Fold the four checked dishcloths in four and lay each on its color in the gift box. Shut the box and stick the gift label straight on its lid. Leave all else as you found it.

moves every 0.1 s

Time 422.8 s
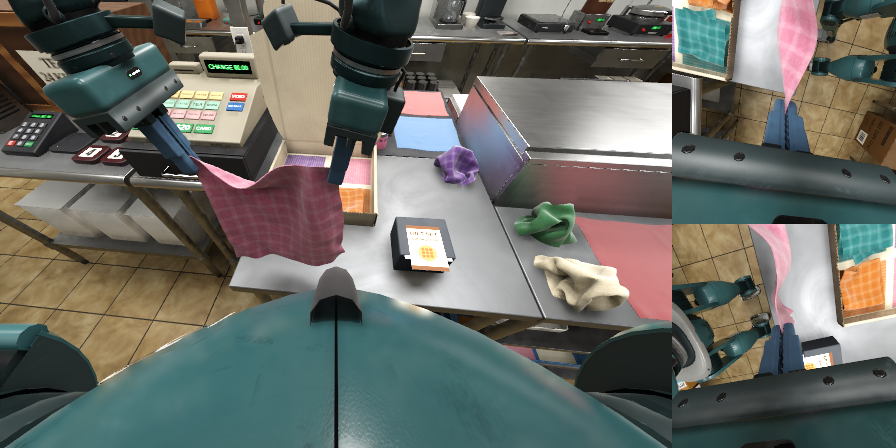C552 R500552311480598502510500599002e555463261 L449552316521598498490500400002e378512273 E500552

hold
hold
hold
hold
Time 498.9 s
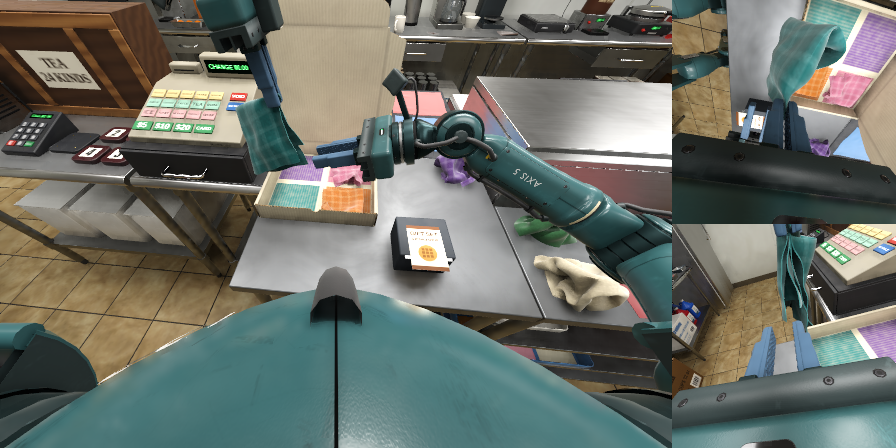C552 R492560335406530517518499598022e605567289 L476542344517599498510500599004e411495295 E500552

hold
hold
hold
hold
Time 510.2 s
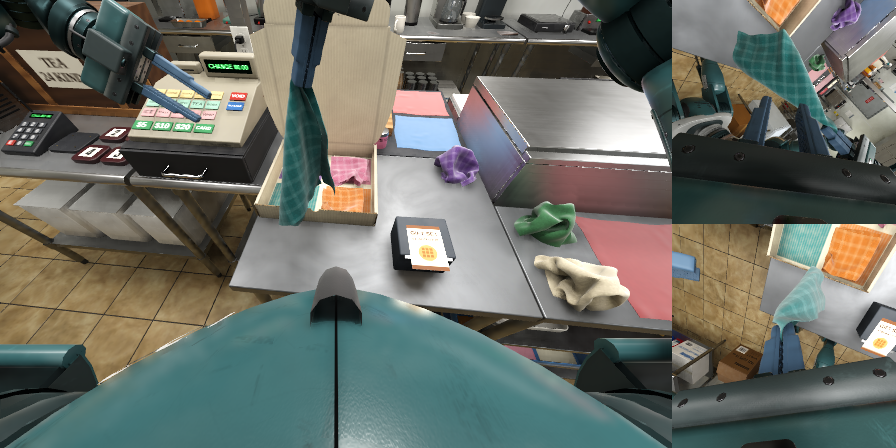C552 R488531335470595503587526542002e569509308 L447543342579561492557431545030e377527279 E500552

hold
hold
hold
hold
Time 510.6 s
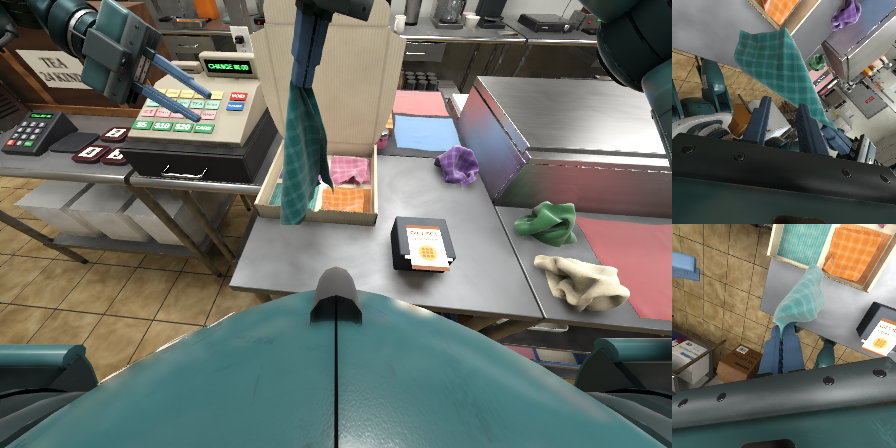C552 R488531335470595503587526542002e569509308 L447543342579561492557431545030e377527279 E500552

hold
hold
hold
hold
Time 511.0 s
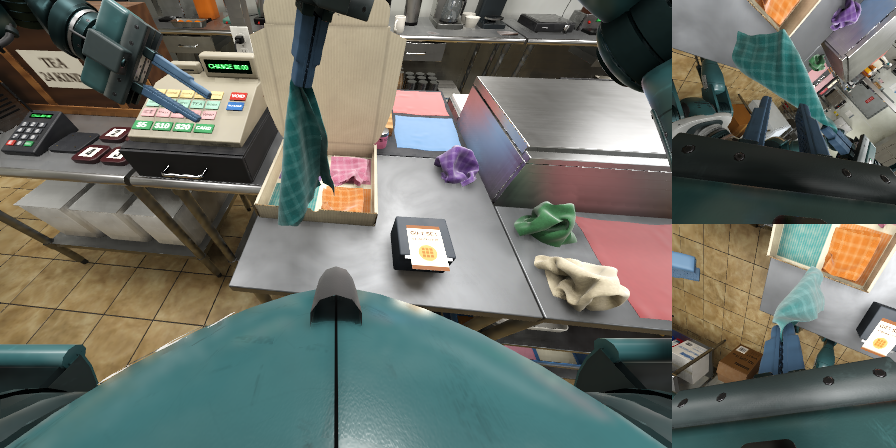C552 R488531335470595503587526542002e569509308 L447543342579561492557431545030e377527279 E500552

hold
hold
hold
hold
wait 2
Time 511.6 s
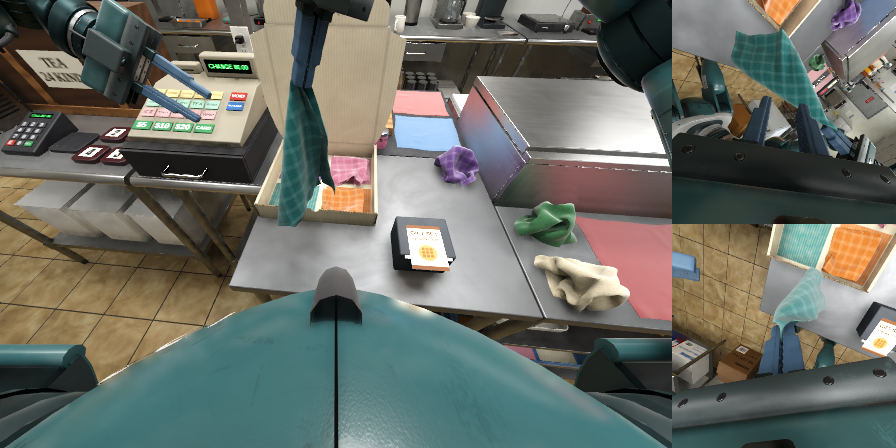C552 R488531335470595503587526542002e569509308 L447543342579561492557431545030e377527279 E500552

hold
hold
hold
hold
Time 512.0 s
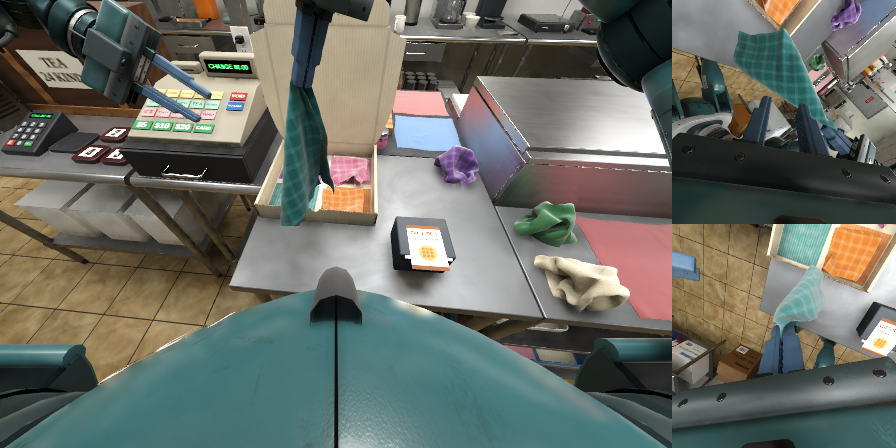C552 R488531335470595503587526542002e569509308 L447543342579561492557431545030e377527279 E500552

hold
hold
R500500500499501500500 L500501500501500500500
R500500501499504500500 L500505499508502500500
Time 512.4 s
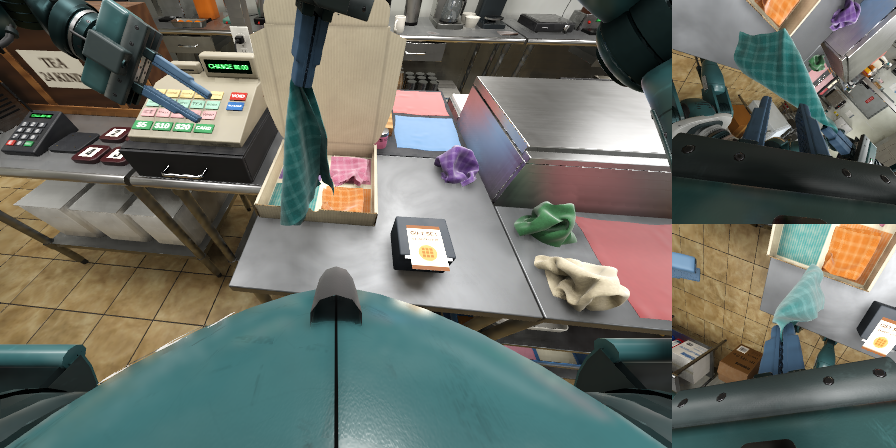C552 R488531335470595503588526540002e569509308 L447543342579561493557431543030e377527278 E500552

R500500502500508500500 L501509498514504500500
R501500502501510500500 L501511497517504500500e492503487
R502500502500511500500 L501511497517504500500
R501500502500511500500 L501511497517504500500
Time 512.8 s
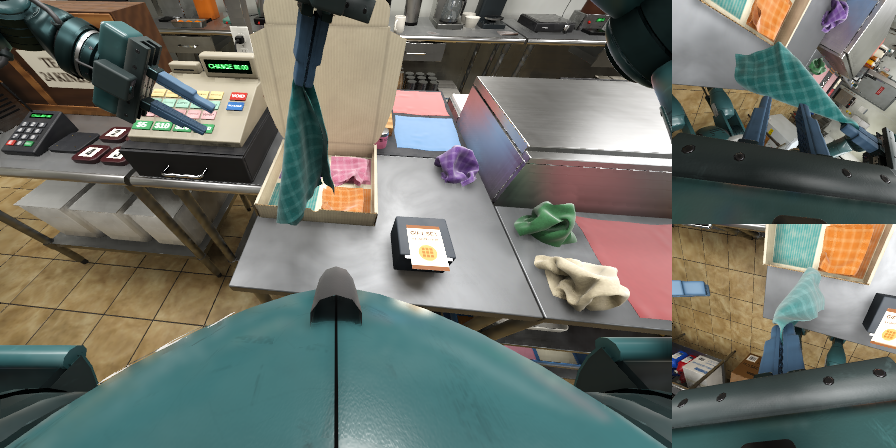C552 R489531335471595507593526527002e570508307 L448548341579561503560422521030e374528273 E500552

R501499502500510500500 L501511498518505500500
R501499502500510500500 L500511498518505500500
R501499502500511500500 L500510498517504500500
R501500502500511500500 L501510497517504499500
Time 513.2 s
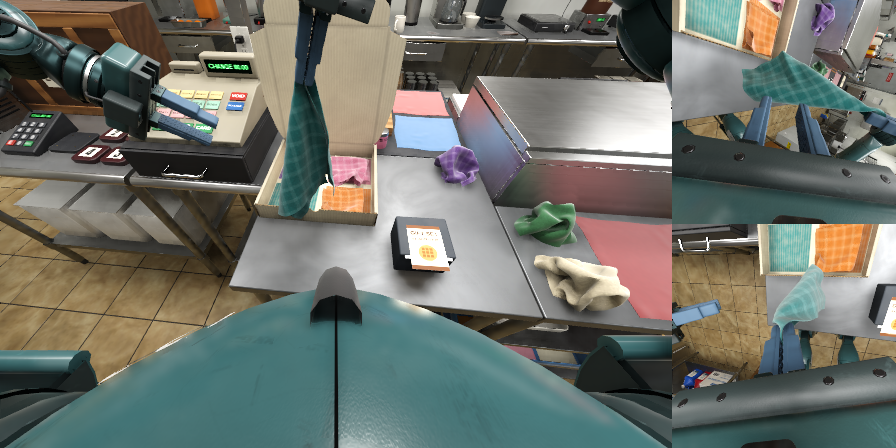C552 R489530336472595511595526514002e570507307 L448552340579559513560420499030e371532267 E500552

R501500502500510500500 L502511497517505499500
R501500502500510500500 L501511498517505500500
R501499502500510500500 L501511498517504500500
R501499502500510500500 L501510497517504500500
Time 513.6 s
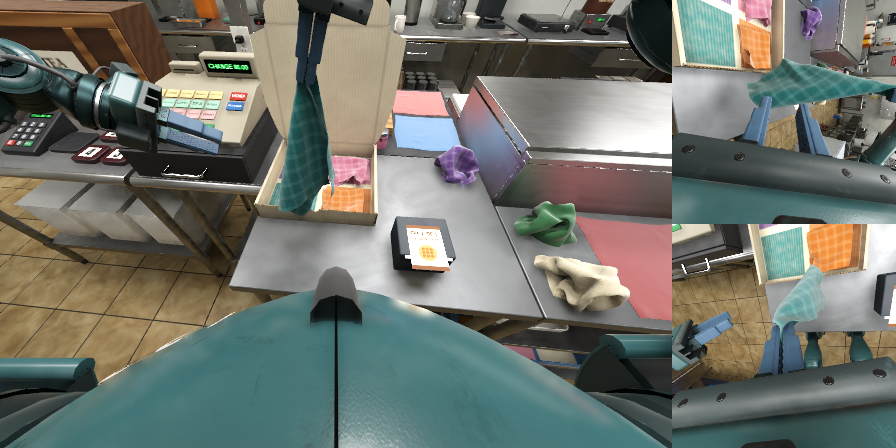C552 R490530337474595516596526497002e570505306 L449558339581554523558424471030e368535262 E500552

R501500501500511500500 L501510496517504500500
R501500501500511500500 L501510496517504500500
R501500501500510500500 L502510496517505499503
R501500501500511500500 L508510494517505499500
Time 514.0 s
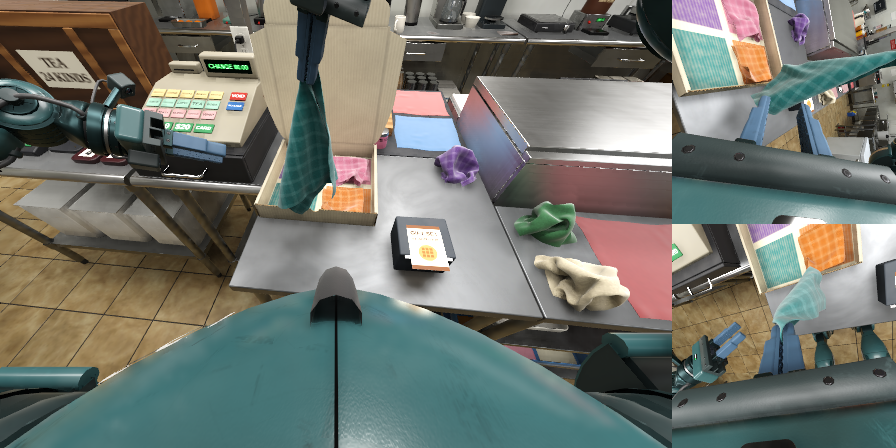C552 R490530338477595520595526482002e570504305 L450562337584546530555434448033e367537256 E500552

R502500501500512500500 L516510492516504500495
R502499502500512500500 L520509492516504500500
R502499502500511500500 L520509492516504500500
R501500501500511500500e499492497 L519509491516504500500
